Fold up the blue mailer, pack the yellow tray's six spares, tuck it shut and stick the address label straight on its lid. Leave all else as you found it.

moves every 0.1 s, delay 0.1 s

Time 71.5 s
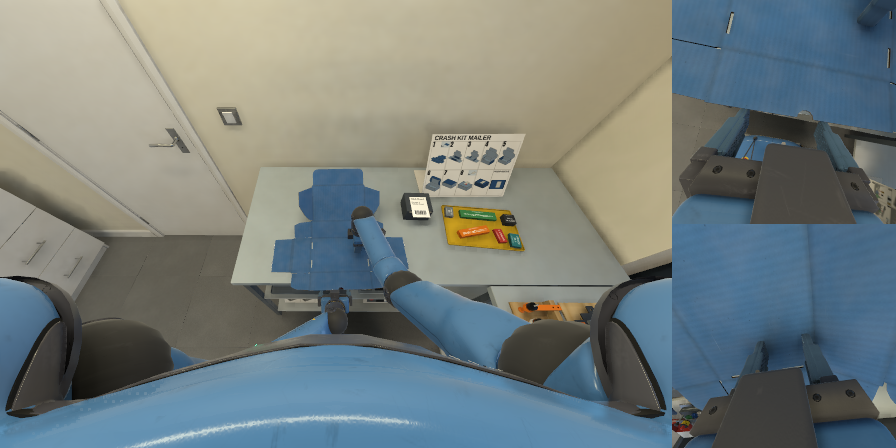C558 R524729360500600500500500600050e543644287 L499729308499582557600500501094e434655237 E500558

L500483509
L500484512
L501484514
L501485516
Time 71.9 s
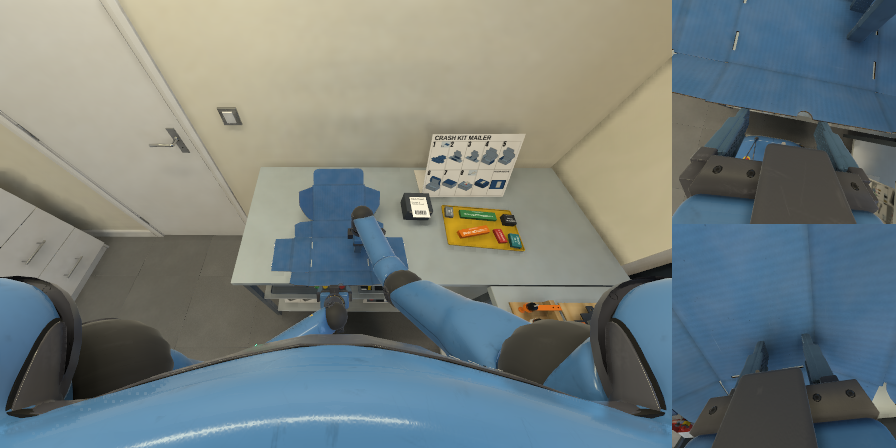C558 R524729360500600500500500600050e543644287 L499722311499583556600500501094e434655236 E500558

L502487518
L501489519501499500500
L501491520
L501493520
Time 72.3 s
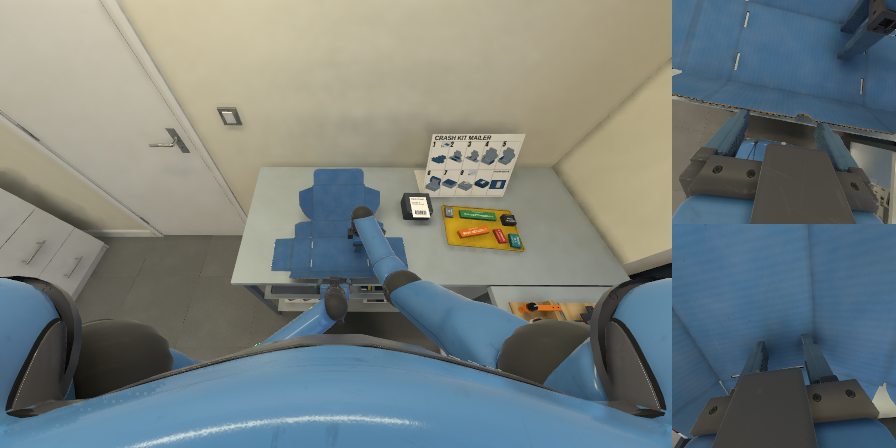C558 R524729360500600500500500600050e543644287 L499717317499582557600500501094e437656237 E500558

L500495520
L500497521
L500499522498499500500
L500499522495499500500
